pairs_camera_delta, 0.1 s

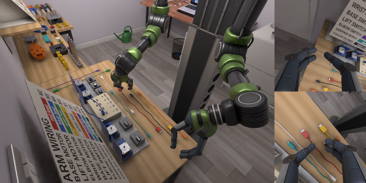R -71 -27 944, 20 44 88, 98 -13 -16, 26, tips 0 -22 146, 12 21 147, -12 21 147. L 135 184 512, -51 80 32, -75 -59 29, 19, tips 0 18 145, 12 -18 146, -12 -17 146. Base. Camera 1502, 2 -72 -70

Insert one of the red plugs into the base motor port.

R: position x=-14 y=-10 z=-3 rotation rx=+10.0 ry=-11.4 rz=-10.2 grip=+1 thumb thumb_x=+0 thumb_y=+0 thumb_z=+0 index index_x=+0 index_y=+0 index_z=+0 middle middle_x=+0 middle_y=+0 middle_z=+0 | L: position x=+0 y=+0 z=+0 grip=-1 thumb thumb_x=+0 thumb_y=+1 thumb_z=+1 index index_x=+0 index_y=+0 index_z=+0 middle middle_x=+0 middle_y=+0 middle_z=+0 | base forward=+0 left=+0 turn_left=+0.0
